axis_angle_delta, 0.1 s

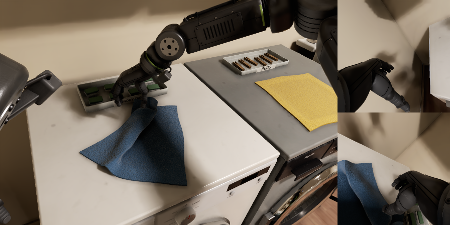R 555 -419 87, 0 -1 -100, 98 22 0, 51, tips 13 8 105, 18 71 106, 3 71 105, -10 71 102, -24 72 91. L 568 -20 231, 0 0 -100, -100 0 0, 81, tips 13 10 103, 18 -89 104, 3 -90 105, -11 -90 102, -24 -88 86. Camera 332 55 485, 19 -75 -63, -95 -30 7

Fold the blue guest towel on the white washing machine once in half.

right position: 1.0 4.3 0.6; rotation: 0.02 -0.01 -1.00 10.5; gripper: 5.1; thumb: 0.0 0.0 0.0; index: 0.0 0.0 0.0; middle: 0.0 -0.1 0.0; ring: 0.0 0.1 -0.1; little: 0.0 0.0 0.0
left position: 0.0 0.0 0.0; rotation: -0.73 -0.66 -0.14 0.1
